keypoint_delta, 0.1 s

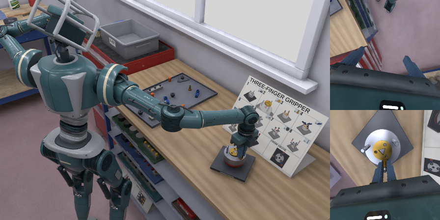R 319 925 922, 0 100 0, 84 0 54, 11. L -552 736 1522, 0 100 0, -100 0 -7, 110. Base. Camera 1023, -1 60 80, 100 1 0

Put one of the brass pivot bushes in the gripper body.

R499501501509500506491500494 L500500500 B500500500
